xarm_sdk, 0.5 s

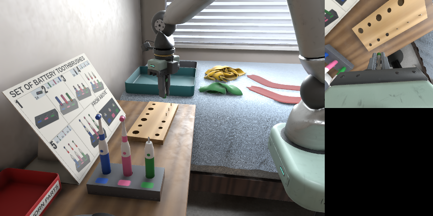R 506 -52 165, 0 0 -100, -50 -87 0, 13. Base. Camera 386 698 467, 15 -89 -43, -99 -16 -1
arm.set_servo_cartesian([506.1, -52.2, 165.0, 179.9, 0.0, -29.7])
arm.set_gripper_position(97)
base.move(0.0, 0.0, 0.0)

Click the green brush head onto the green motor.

arm.set_servo_cartesian([506.1, 92.4, 187.6, 180.0, -0.1, -63.9])
arm.set_gripper_position(0)
base.move(0.0, 0.1, 0.0)
